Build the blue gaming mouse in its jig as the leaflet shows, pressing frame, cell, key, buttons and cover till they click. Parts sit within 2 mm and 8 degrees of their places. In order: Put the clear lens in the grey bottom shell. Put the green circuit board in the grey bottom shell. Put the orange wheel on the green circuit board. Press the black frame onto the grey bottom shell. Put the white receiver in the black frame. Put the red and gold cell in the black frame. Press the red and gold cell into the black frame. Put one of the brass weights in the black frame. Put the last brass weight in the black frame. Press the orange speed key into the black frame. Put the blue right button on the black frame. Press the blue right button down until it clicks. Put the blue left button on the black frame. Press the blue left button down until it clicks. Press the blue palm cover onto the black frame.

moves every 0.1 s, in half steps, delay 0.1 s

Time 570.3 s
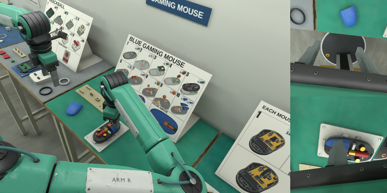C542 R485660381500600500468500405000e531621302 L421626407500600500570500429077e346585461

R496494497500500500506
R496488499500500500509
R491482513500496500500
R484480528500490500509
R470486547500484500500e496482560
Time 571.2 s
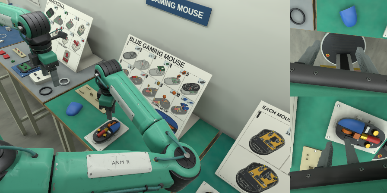C542 R478656394499600500481500402026e529618318 L421626408500600500570500429077e346585461

R463496566502474500506
R465498566502472500500
R463500566502470500507
R462500568500468498500
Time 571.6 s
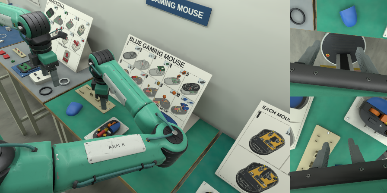C542 R471655406499600500497500400040e523618334 L421626407500600500570500429077e346585461

R464500570500470498507
R461500572502470500500
R460502570502470500506
R462502568502468500500
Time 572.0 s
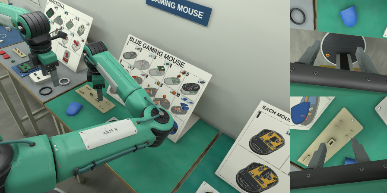C542 R463656423500600499522499403054e515616349 L421626408500600500570500429077e346585461

R464504568502468500507
R466504569502470500500
R470502570500470500504
R482500570500474498500
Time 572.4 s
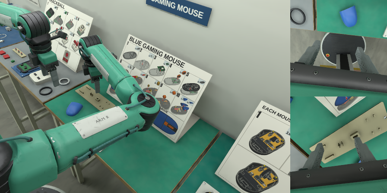C542 R455657438499600499544500410067e506614361 L421626408500600500570500429077e346585461

R492504570502478498500
R507510569502482500500
R518512567500486500503
R523510558500490498500
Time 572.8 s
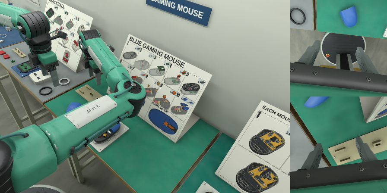C542 R453658453500600499559499419071e495611371 L421626408500600500570500429077e346585461

R525508548
R530508536502498500500
R533506529
R534508525
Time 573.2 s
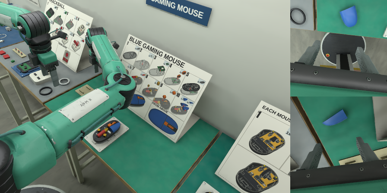C542 R458661464500600498563499422074e488609376 L421626408500600500570499429077e346585461

R530508522
R520512514
R507516505
R500518498
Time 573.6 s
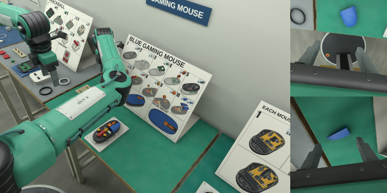C542 R464663469500600499563499422074e485608379 L421626408500600500570499429077e346585461

R499514496
R501512496
R498508498
R498504498
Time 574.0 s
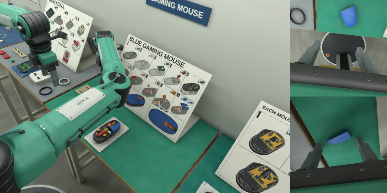C542 R464667469500600499563499422074e484610378 L421626408500600500570499429077e346585461

hold
hold
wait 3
R501498494
hold
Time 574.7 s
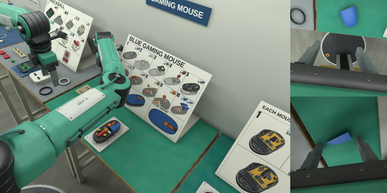C542 R464668469500600499563499422074e484610378 L421626408500600500570499429077e346585461

hold
hold
R500498498500500500496
R502500498
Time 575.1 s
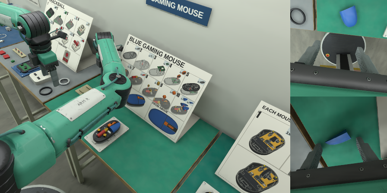C542 R464668469500600499563499422074e485610378 L421626408500600500570499429077e346585461

R504502501500500500496
R504504501
hold
R498500498
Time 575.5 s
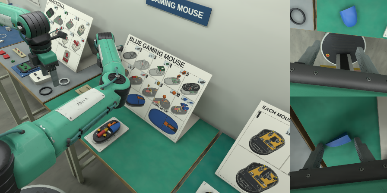C542 R465668469500600499563499422066e484611378 L421626408500600500570499429077e346585461

hold
R501500496
hold
R501502496
R501498496
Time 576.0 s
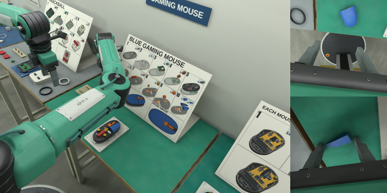C542 R465669469500600499563499422066e484611378 L421626408500600500570499429077e346585461

hold
hold
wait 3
R500498498500500498497
hold
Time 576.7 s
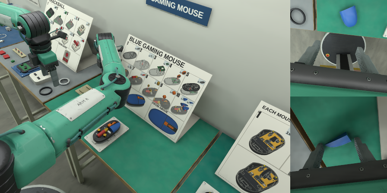C542 R465669469500600499563499422066e484611378 L421626408500600500570499429077e346585461

R499500496500500500497
hold
R499500496500500500497
hold
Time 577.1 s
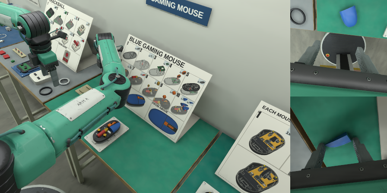C542 R465669469500600499563499422060e484611378 L421626408500600500570499429077e346585461

R500498498500500500497
hold
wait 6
R498496498
R498492498
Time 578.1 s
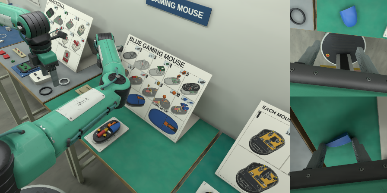C542 R465669469500600499563499422056e484611378 L421626408500600500570499429077e346585461

R497488495
R494482491
R483478484
R472476476
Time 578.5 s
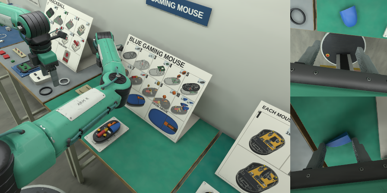C542 R464667469501600499563499422056e485610378 L421626408500600500570499429077e346585461

R469476470500502500500
R472478464498506500500
R472484454500512500500
R472488444500518500500
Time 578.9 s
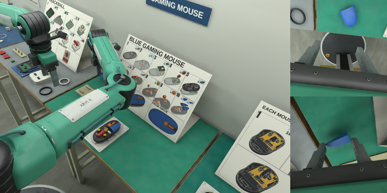C542 R459662463501600499561499421056e489609376 L421626408500600500570499429077e346585461

R474490436500520502500
R476490436500520502500
R485492442500522500500
R495492450498526500500
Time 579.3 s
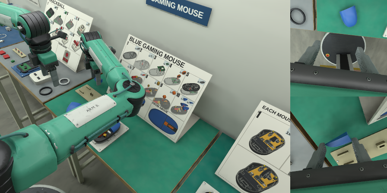C542 R453661453500600499552499414056e497611370 L421626408500600500570499429077e346585461

R505496456498530500500
R510498457500532500500
R514498458500534500500
R514498460500534502500e522522472
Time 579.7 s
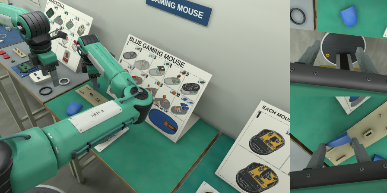C542 R453660442501600499531499405056e503613364 L421626408500600500570499429077e346585461

R512498460500532502500e522520472
R512500460500532500500
R514498460500532500500
R514498462500532500500
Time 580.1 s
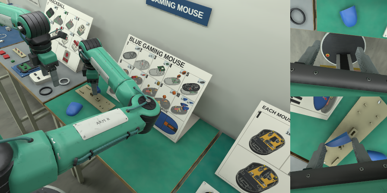C542 R456660434500600499507499400056e508616358 L421626408500600500570499429077e346585461

R514498462500532500500
R512500460500534500500
R514500460500534500500
R516500460500532500500
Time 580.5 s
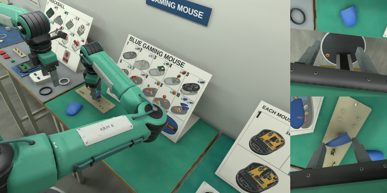C542 R459660426500600500483500401056e513618351 L421626408500600500570499429077e346585461

R516498462500532500500
R514498462500532500500
R514498462500534500500
R514498462500532500500e518494471
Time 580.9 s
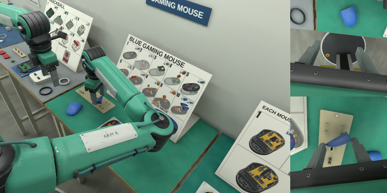C542 R463660418500600500460500408056e517620344 L421626408500600500570499429077e346585461

R516498462500532500500e522480470
R516498460500532500500e523482468
R514498460500534500500e519496467
R512496460500534500500e515506466
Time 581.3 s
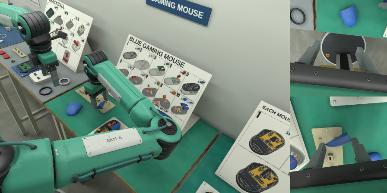C542 R466660410500600500439500420056e522618337 L421626407500600500570500429077e346585461

R512496458500532500500
R512498458500530500500
R516498460500528500500
R522498461500526500500
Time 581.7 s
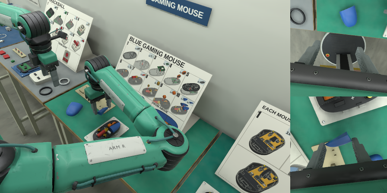C542 R469659402500600501422500437056e525619329 L421626407500600500570500429077e346585461

R524500462502524500500
R522500461502522500500
R516500469500516500500
R514502478500508498500
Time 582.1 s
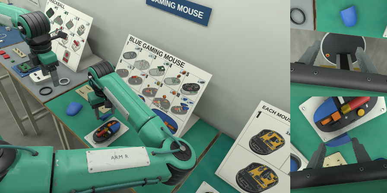C542 R473660394500600502412501452056e529619319 L421626407500600500570500429077e346585461

R511504486
R510504490
R507502493
R505502495
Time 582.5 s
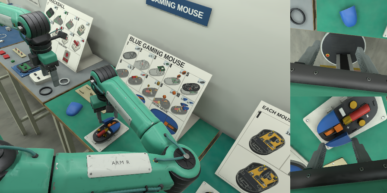C542 R476660390501600502411502455056e530619315 L421626407500600500570500429077e346585461

R503500496
hold
hold
R498498500500502500500
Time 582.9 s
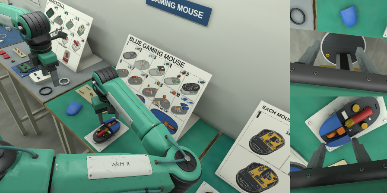C542 R477661390501600502411502455056e530619314 L421626407500600500570500429077e346585461

hold
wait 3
R498498500
R498498502
hold
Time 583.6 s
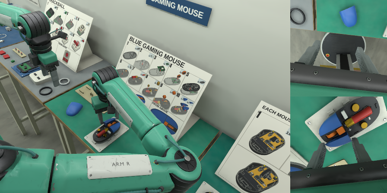C542 R477661390501600502410501456056e530619314 L421626407500600500570500429077e346585461

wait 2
R499500496
R499502496
R499504496
R499502496
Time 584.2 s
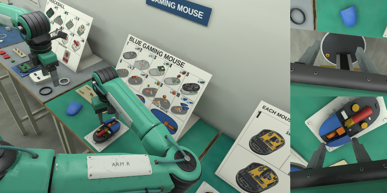C542 R477661390501600502410501456056e530619314 L421626407500600500570500429077e346585461

R499500496
hold
hold
R500498498
R500500498
